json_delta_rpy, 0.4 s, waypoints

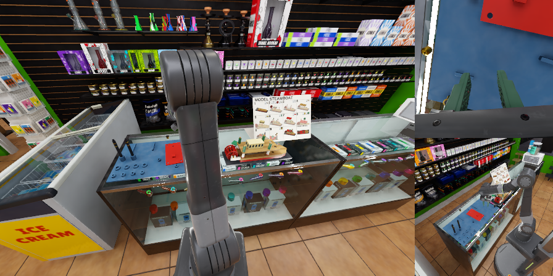R 496 121 101, 0 -1 -100, 82 57 -1, 35. Head 4 36. Camera -81 7 579, 81 6 -59, 7 -100 0

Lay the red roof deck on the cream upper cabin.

{"arm": {"position": {"x": 3.3, "y": 120.4, "z": -41.4}, "rotation": {"roll": 0.6, "pitch": 0.1, "yaw": -16.8}}, "head": {"pan": 0.1, "tilt": 0.0}}
